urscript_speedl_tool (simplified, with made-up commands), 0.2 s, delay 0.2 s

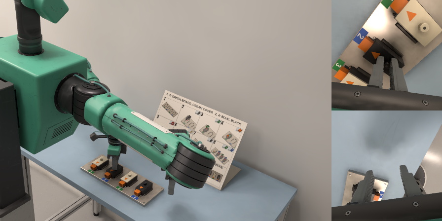R 103 992 1184, 0 100 1, -13 1 -99, 45. L -125 1073 1392, -1 100 1, 10 -1 100, 11. Base. Camera 1126, 4 49 87, 100 -8 0

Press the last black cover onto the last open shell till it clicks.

right: speedl(in_tool([0.000, 0.000, 0.000, 0.00, 0.00, 0.00]), a=5)
right: rq_move(150)
left: speedl(in_tool([0.000, 0.000, 0.000, 0.00, 0.00, 0.00]), a=5)
left: rq_move(254)
set_base([0.000, 0.000, 0.00])
